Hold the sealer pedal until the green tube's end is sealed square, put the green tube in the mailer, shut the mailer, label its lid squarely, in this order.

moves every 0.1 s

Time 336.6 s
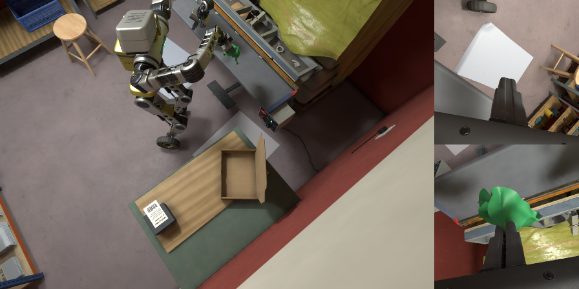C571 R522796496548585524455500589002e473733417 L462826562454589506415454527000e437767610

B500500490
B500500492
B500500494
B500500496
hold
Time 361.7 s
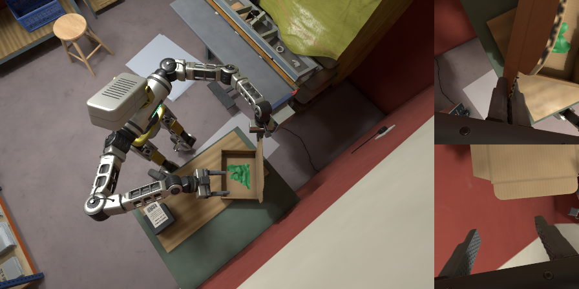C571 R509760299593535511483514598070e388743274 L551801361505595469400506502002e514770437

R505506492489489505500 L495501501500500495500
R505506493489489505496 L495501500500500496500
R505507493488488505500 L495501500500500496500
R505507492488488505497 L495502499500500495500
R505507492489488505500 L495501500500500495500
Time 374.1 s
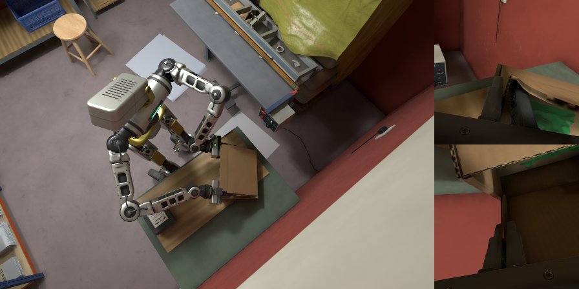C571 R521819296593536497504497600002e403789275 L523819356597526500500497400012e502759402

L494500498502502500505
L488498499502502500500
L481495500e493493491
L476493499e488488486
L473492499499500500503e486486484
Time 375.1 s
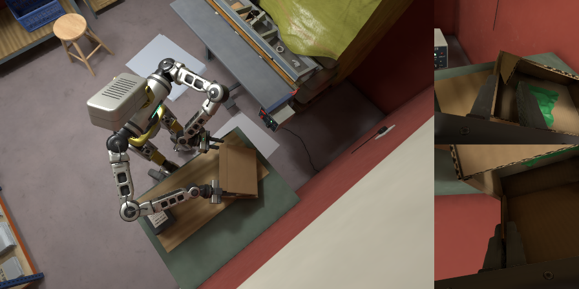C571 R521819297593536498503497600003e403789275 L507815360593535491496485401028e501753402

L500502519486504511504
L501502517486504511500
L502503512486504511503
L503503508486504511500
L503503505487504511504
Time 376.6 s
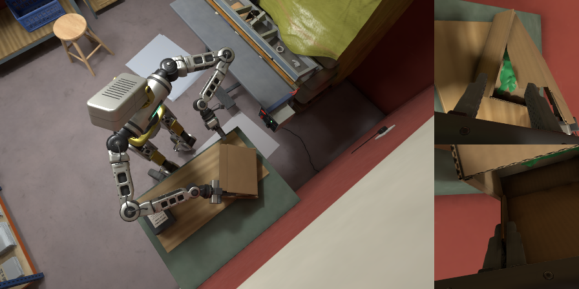C571 R521819297593536498503497600002e403788275 L509817371557556440506424435051e509778469

L500500500495502503500e478551520
L503501503494501503504e474547520
L506502506491501506500e476524526
L505502506488502509503
R500501499 L504499504486504511500
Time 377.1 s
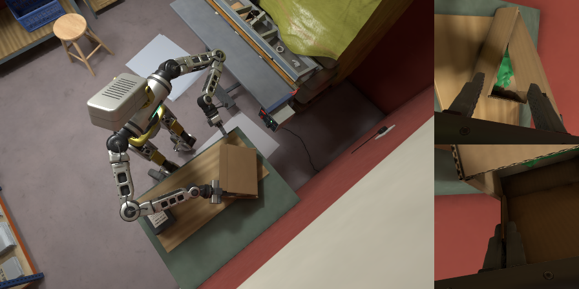C571 R521820297593536498503497600002e403789275 L511817373549552431513417446058e498795482

L504500503486504511503
L505501500486504511500
L505501495486504511500e489502512
L506501491486504511500
L507501489486504512500e494511501
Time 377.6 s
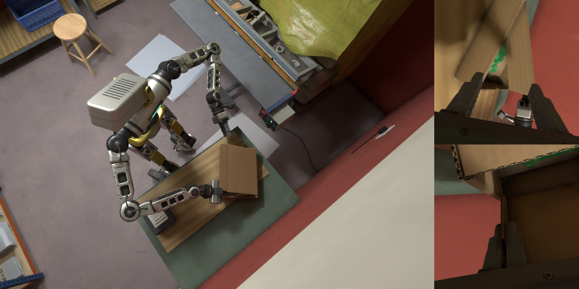C571 R521819297593536498503497600002e403789275 L514818372534541415528410467061e492793490

L507500488485504511500
L507500489486504511503e497511497
L507500489486505511500
L507500489486504511500
L506500490488503509500
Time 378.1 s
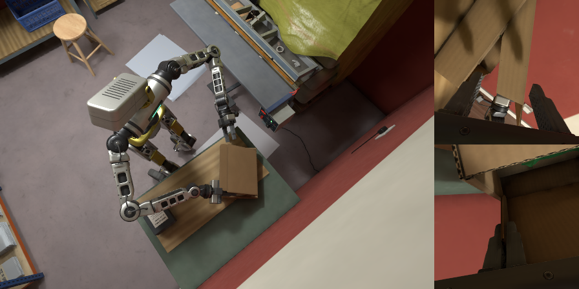C571 R521819297593536498503497600002e403789275 L518818366520523405545412489064e492797488

L505500492490503508500
L504500494492502506500
L503500496495501504504
L501501498498501502500
hold
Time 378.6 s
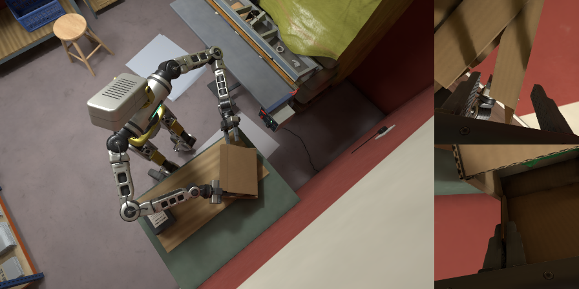C571 R521819297593536498503497600002e403789275 L519817363515512402553416498068e495795485

L500501500500500500497
L500500500
hold
hold
hold
L502500494
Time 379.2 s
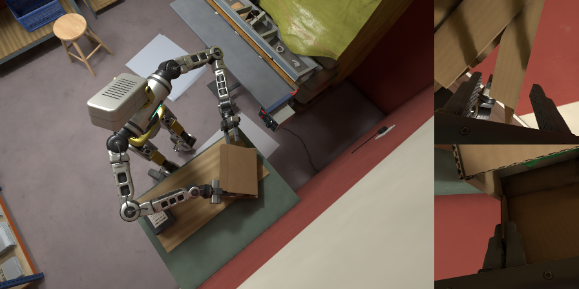C571 R521819297593536498503497600002e403789275 L519817363515512402553416498065e495795485

L503500489499499499497
L503501485499499499507
L502502485
L502502486
L502502488500500500497
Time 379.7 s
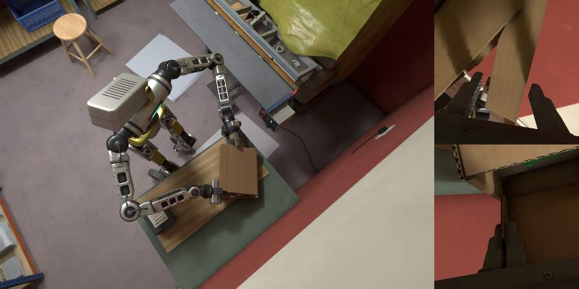C571 R521820297593536498503497600002e403789275 L520818356516511402553415499062e496801479

L502501491
L502501495501500500497
hold
L500500499
hold
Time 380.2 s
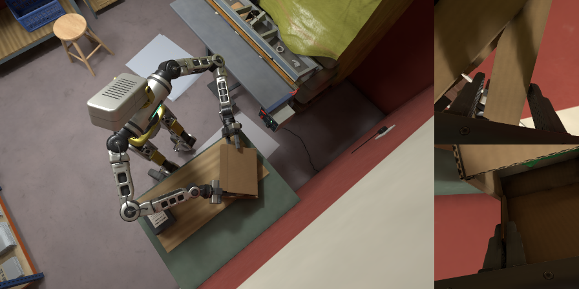C571 R521820297593536498503497600002e403789275 L521818353516512402553415498058e497802477

L500500499500500500497
hold
L500500500500500500497
hold
L500500500500500500497
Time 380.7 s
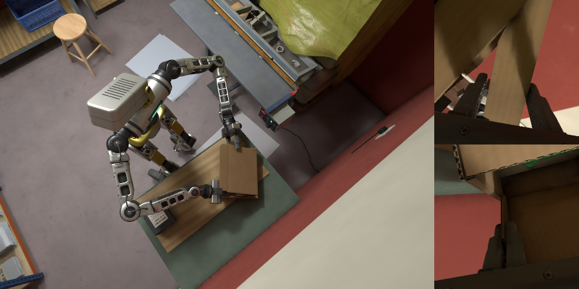C571 R521820297593536498503497600002e403789275 L521818353516512402553415498052e497802477

hold
L500500500500500500497
hold
L500501500500500500497
hold
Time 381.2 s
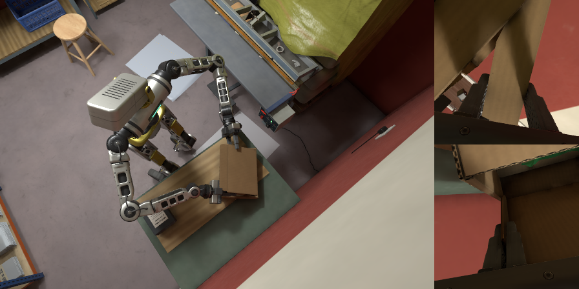C571 R521820297593536498503497600002e403789275 L521818353516511402553415499045e497802477

L500500500500500500497
hold
hold
L500500500500500500497
hold
hold
R500501499500500501515
R500501499500500501509e499504501
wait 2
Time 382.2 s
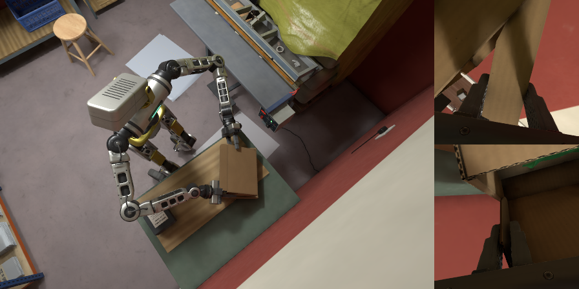C571 R521820297593537498503497600011e402790275 L521818353516511402553415499045e497802477

R500498500
hold
R497498500500500500503e496504501 L500501500500500500500
R493497500
R487496500500500500503 L500500500
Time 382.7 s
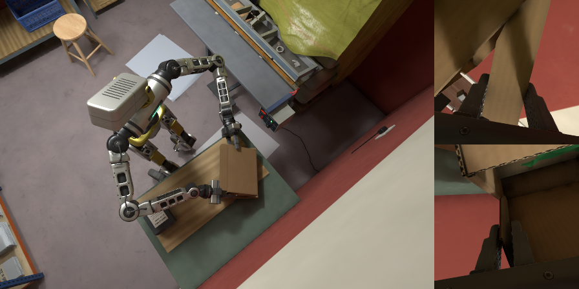C571 R520819297593537498503497600014e401790275 L521818353516511402553415499045e497802477

R481494500e481504498
R475491501
R471489501e472502498
R470488502500500501500
R470490503500499502500
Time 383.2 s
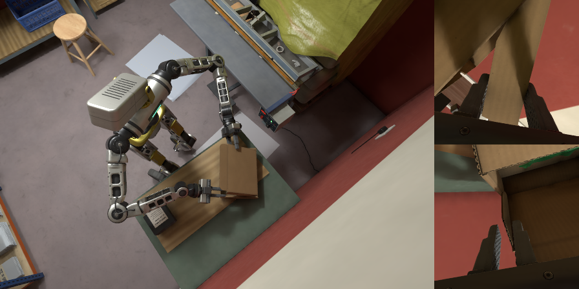C571 R506814297593537498503497600017e388790274 L521818353516511402553415499045e497802477

R470489504500499503497
R469489507500499505500
R473486510499498507497
R481483514499497509500
R491481517499497511497
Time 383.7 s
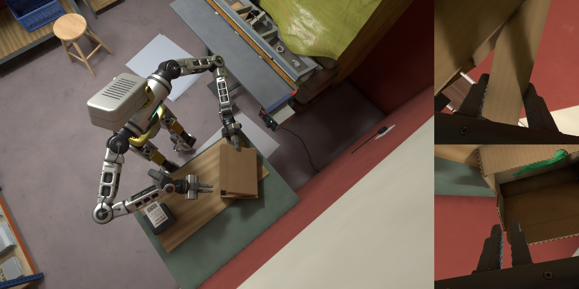C571 R492807302588547500501498600011e378781272 L521818353516511402553415499045e497802477

R502480520499496512500
R509480522499496512497
R511480522498496512500
R511481523498496513500e544486501
R512482523499496513500
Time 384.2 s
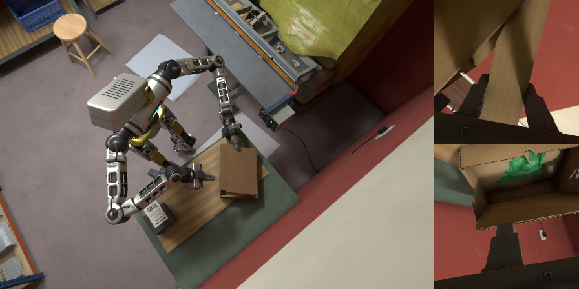C571 R495797312577563504494500600000e396776271 L521818353516511402553415499045e497802477

R513486525499497512500
R513492527499497512500
R515497528498496512500
R516499528498496512500
R516500528499497512500
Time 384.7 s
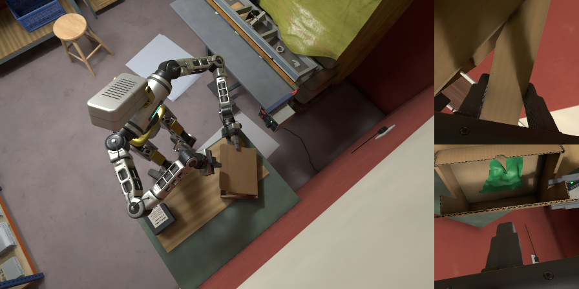C571 R503792327558581507487501599000e420770278 L521818353516511402553415499045e497802477

R516499527499497511500
R516500527499497510500
R513503528499497509500
R509507526499498507500
R504510523499499504500
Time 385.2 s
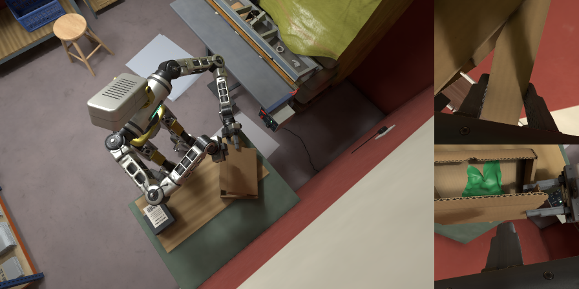C571 R510794342542590508482500598000e438766290 L521818353516511402553415499045e497802477

R501510518
R500508513
R499505508
hold
hold
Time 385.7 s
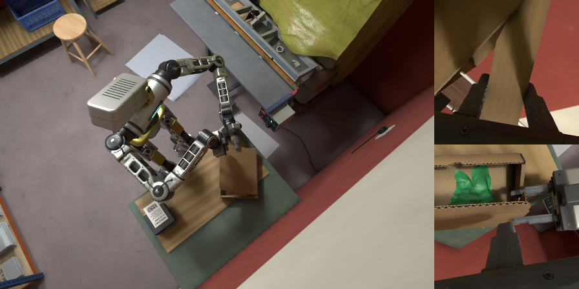C571 R510797348541591508481500598000e441767293 L521818353516511402553415499045e497802477

hold
R495505503 L501500500500500500495
R490509505501500499500
R490510504 L500500500
R492508502
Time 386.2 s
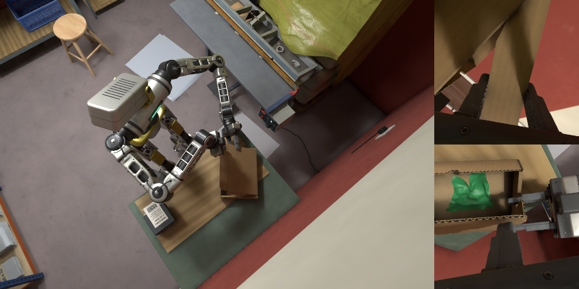C571 R507800350542590509481499598000e440768291 L521818353516511402553416499044e497802477

R494508502500500498500
R495509502500500497500
R496509501501499496500
R496510501501499496500
R495512501501500496500
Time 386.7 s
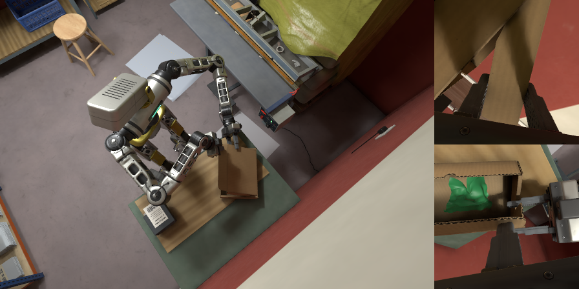C571 R505803350548587510481500598000e437771289 L521819353516510402552415499044e497802477

R494514501501500495500
R495514501501500495500
R497514501501500495500
R499514501502500495500
R501514501502499495500
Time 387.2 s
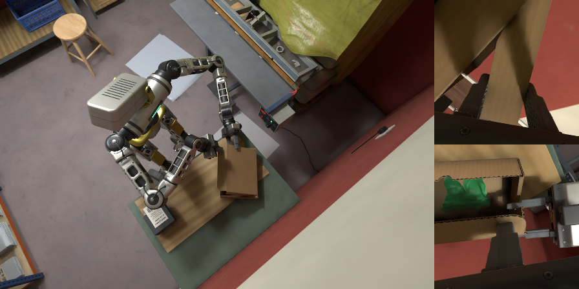C571 R504807351559580511481500598000e432777286 L521819353516510402551414499044e497802477

R502513501502500495500
R502514501501500495500
R499517501501500495500e492511496
R495520501502500495500
R494516501
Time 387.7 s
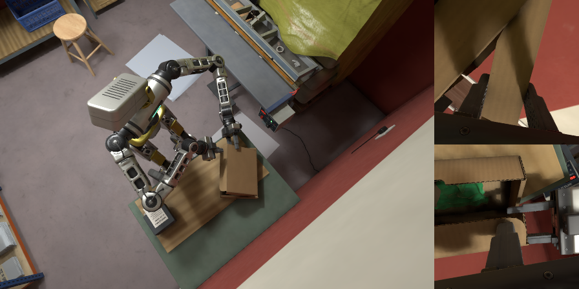C571 R505813351568572513481500598000e428782284 L521819353516511402552415499044e497802477

hold
hold
hold
R503508499500500499500
R507511499500500497500
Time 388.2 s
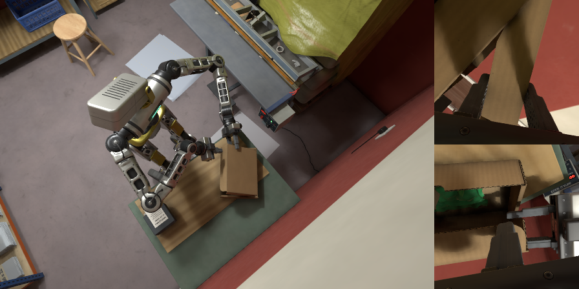C571 R504814351569571513481500598000e427784283 L521819353516511402552415499044e497802477

R509510499501500496500
R509508499501500497500
R508507498501500498500
R509506498500500499500
R509505498500500499500
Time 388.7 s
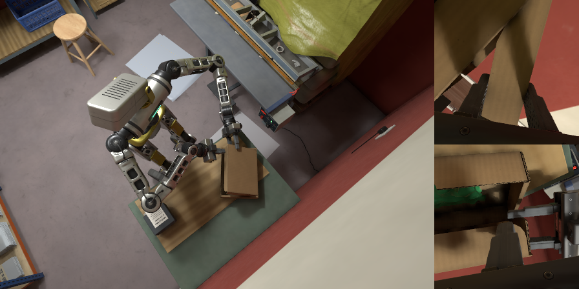C571 R508816351575565515480500598000e426787284 L522819353516511402553415499044e497802477

R508504499500501499500
R506504499
hold
hold
hold
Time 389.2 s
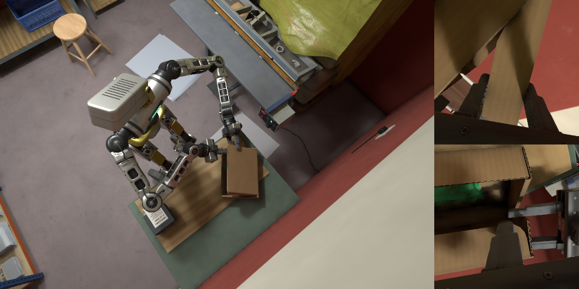C571 R510816351576563515481500598000e426788284 L522818353516511402553415499044e497802477

R507502498500500499500
R511502497501500498500
R512501497
R510500498500501500500
L496501500500501499500
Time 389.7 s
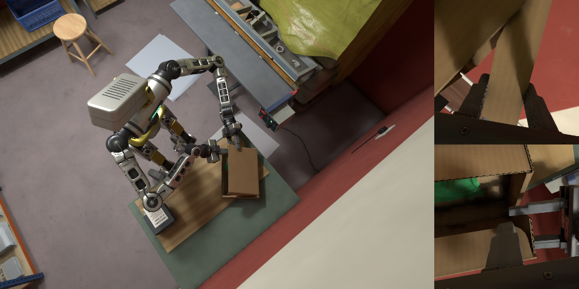C571 R513816350577562516481499598000e427788285 L522818353517511402554416500044e497802477

hold
hold
R500499498
R497498498499500499500
R494499498
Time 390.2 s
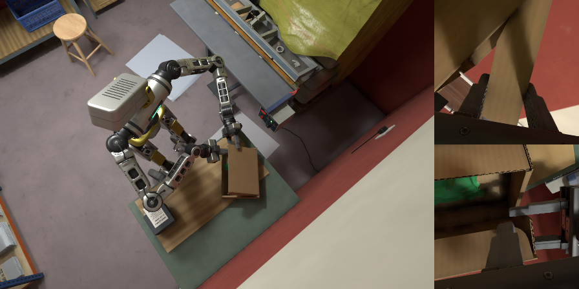C571 R512816350577562515481500598000e427788284 L522817353517510402553415500044e497803477

R494500498
R494499498500501500500
R494499499499501501500
R495498498499501502500e500493498
R496497498499500502500
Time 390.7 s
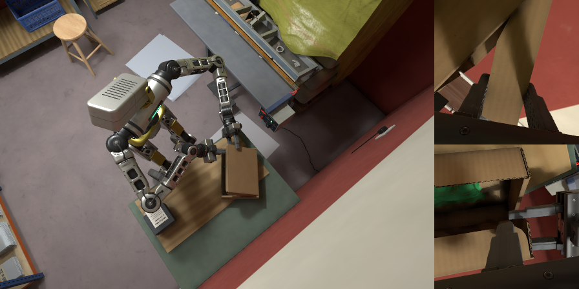C571 R508816350576563514481500598000e425788283 L522817353516510402553415500044e497803477

hold
R500499499
hold
L498504501
R501499499
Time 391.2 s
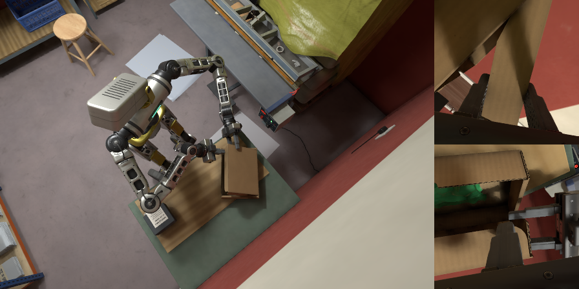C571 R507816350576564514481500598000e425787283 L522817353516510402553415500044e497803477

R498497499
R494496499500500500500
R490494498498498501500
R488492498496495502507
R492492498494490504500
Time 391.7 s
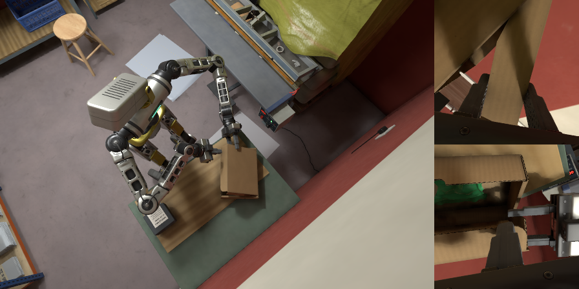C571 R503813350574565515477503597000e423784281 L521818353516510402553415500044e497802477

R497494497492487505509
R499495497490486506500
R499495497490486506503
R499495497491486506500
R498495496491486505503
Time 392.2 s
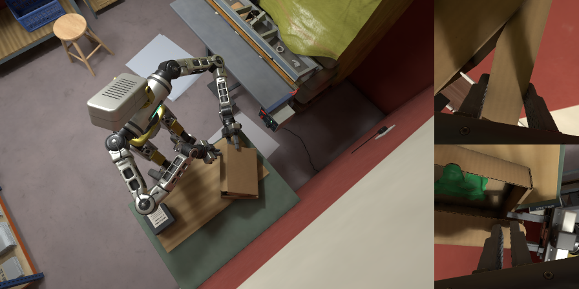C571 R502810348561576521451516586014e424775280 L521818353516511402553415499044e497802477

R498495496490486505500
R499495496490487506503
R499495496490486506500
R499495495491486506503
R499495495491486506500
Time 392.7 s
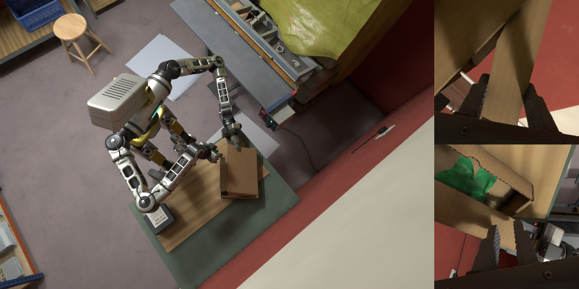C571 R501807346548585521431523569020e426768281 L521818353516511402553415499044e497802477

R501495495490486505503e508485506
R504496494490487505500
R508496494491487506503
R510496493491486506500
R510497493490486505503
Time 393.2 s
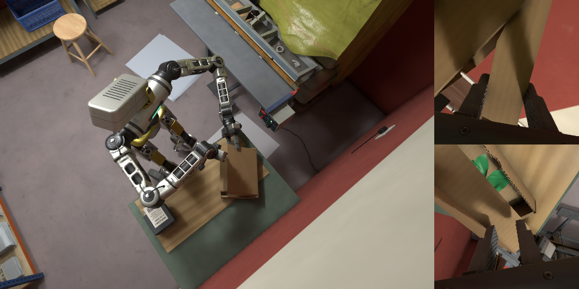C571 R505805342533593515412524541029e432762286 L521818353516511402553415499044e497803477

R509497493490486505500
R509496494490486506503
R510495493490487506500
R510496493491487505500
R509497493492488504500
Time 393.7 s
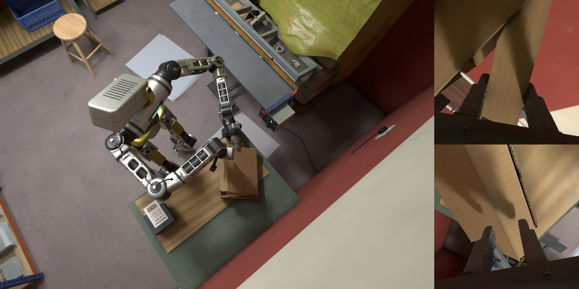C571 R510803338521598505403520514032e440758293 L521818353516511402553415499044e497803477

R507498494493490504503
R506498496494493503500
R504498498496495502500
R502499499
hold
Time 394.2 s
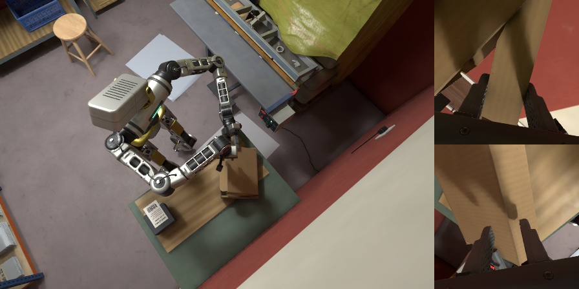C571 R512802337516599500401516503035e443756297 L521818353516511402553415499044e497803477

hold
R497507501500499498504
R495514502500499497500
R497515502
R500511501
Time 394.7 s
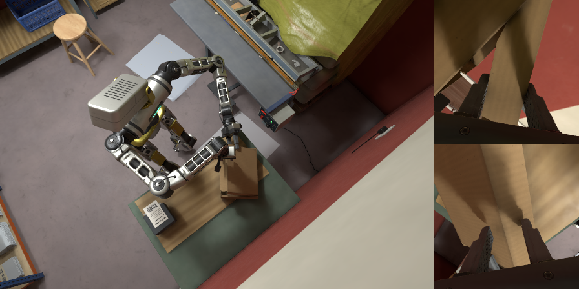C571 R511807338519598500402519502039e442759295 L521818353516511402553415499044e497803477

R501508500
R501506500
R501504500
R500503501
hold
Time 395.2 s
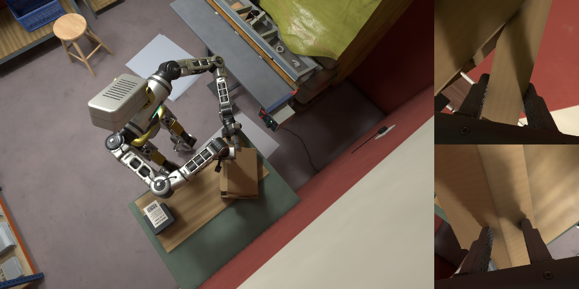C571 R511809338519598500402519502039e443760296 L521818353516511402553415499044e497803477

hold
hold
L500500500501500500514
L500500500501500500511
L500500499
hold
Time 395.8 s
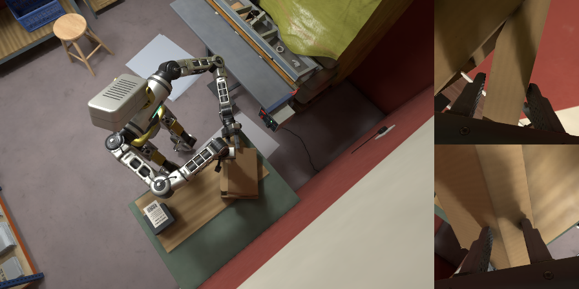C571 R511810338519598500402519502039e443760295 L521818353516511402553415499055e497803477

hold
L500500501
L500499502
L500499505500500500505
L499499508
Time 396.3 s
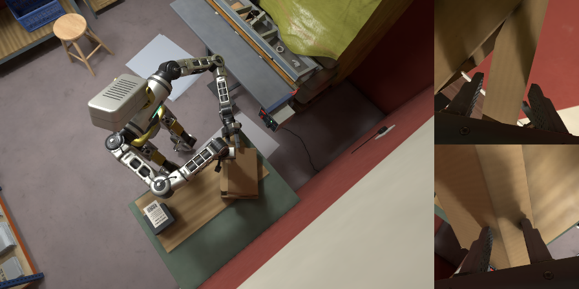C571 R511810338519598500402519502039e443760295 L521818354516512402553415499060e497803478

L498499514500500500496
L497498519
L499498523501502498496
L502499523503503496500
L509502516505505494495
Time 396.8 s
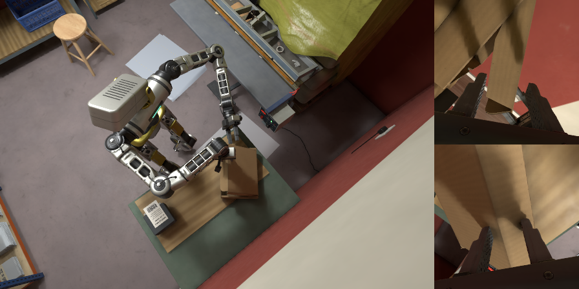C571 R511810338519598500402519502039e443760295 L521817365514514402549413495048e497792486

L513505506507506493500
L517506502508507491495
L517508501509509490500
L519507501510510489495
L520507501511509489500
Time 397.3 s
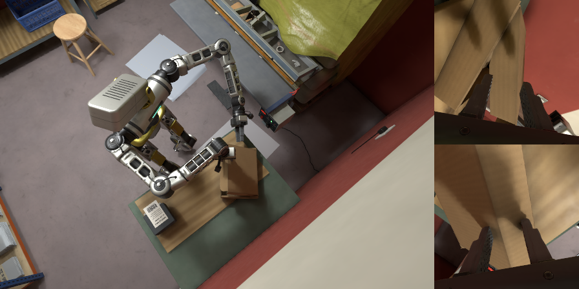C571 R511810338519598500402519502039e443760295 L529820366503526403533408477038e505774479

L520508502511509489495e512469476
L522508504510509489500e511470474
L524508503509508489495
L525509500508506491500e509483471
L526508496507505493495
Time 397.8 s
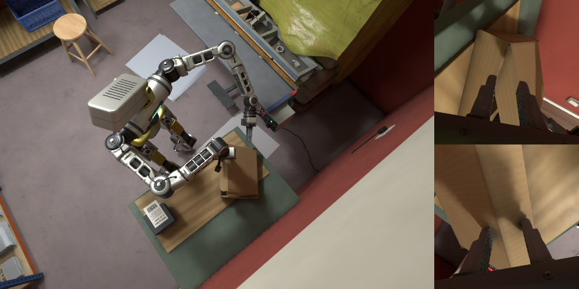C571 R511810338519598500402519502039e443760295 L543825367496543410509410456023e510760466

L526507495506505493500
L525508496505505493495
L525509497506505494500
L525510494506505494495
L521512490505504494500
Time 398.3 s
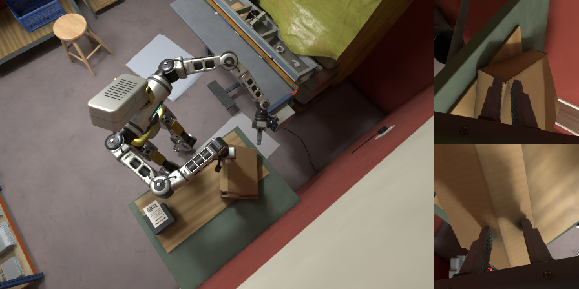C571 R511810338519598500402519502039e443760295 L556830364493553416493415447013e514760450

L514515485503503496496
L504515481
L498514479500500500497
L497512480
L499509484
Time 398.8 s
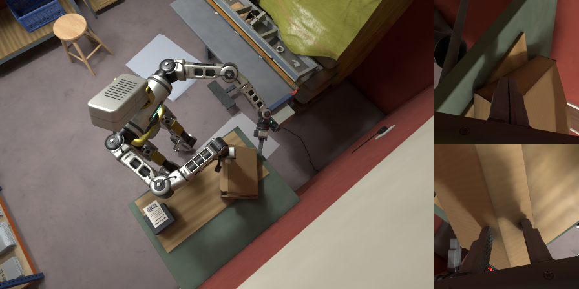C571 R511810338519598500402519502039e443760295 L558836355492555417491416446000e515767438

L499507488
L499505493
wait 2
L500500500
hold
L499500500
R501502499500500499500 L497500500
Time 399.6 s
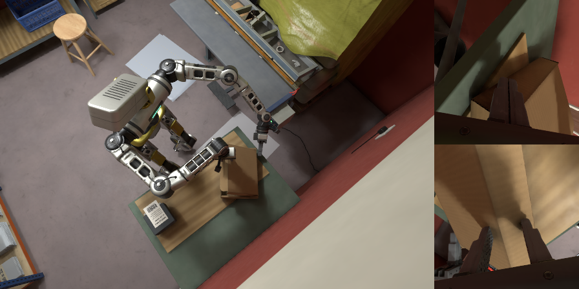C571 R511810338519598500402519502039e443760295 L557839352492555417491416446000e514769435

R500503499 L496500500
R500504499500500498500 L496499500
R499505498499500496503 L496500500
R498507498499500494500 L497500501
R498507499500500493496
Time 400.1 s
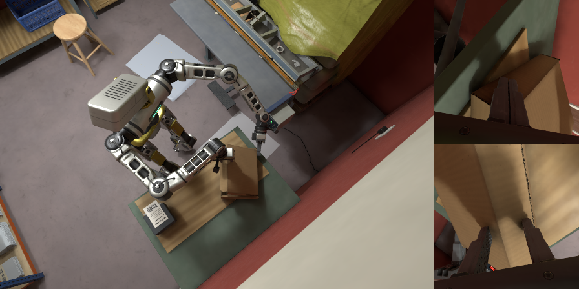C571 R511811337525597499403525502042e440761293 L555838352493555417491416446000e514768437

R499507500500500491500
R499508500500500489500 L499501500
R498508501500500488500
R499508501500500488496
R500508500500500488500
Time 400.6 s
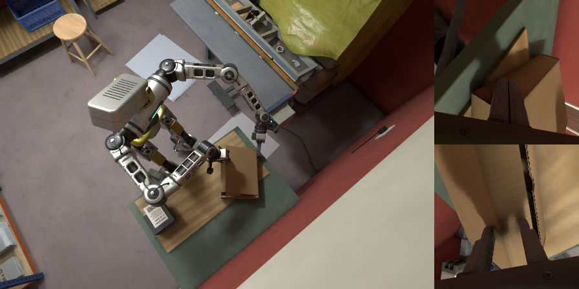C571 R510815338544590499410544502033e435764287 L555838352493555417491416446000e515768437

R501508500500500488500
R501507500500500489500
R501507500500500489497
R501508499500500489500
R501508499500500490497
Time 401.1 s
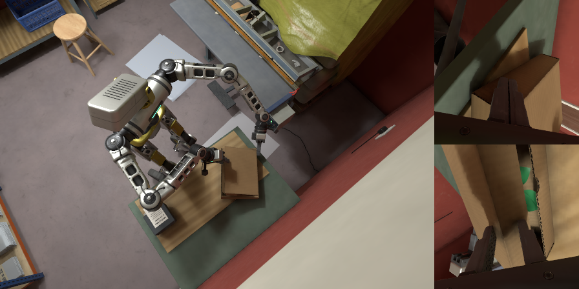C571 R509819337561579499421561501030e429769283 L555838352493555417491416446000e514768437

R501507500500500491500
R501506500500500494500
R501504500500500497500
hold
hold
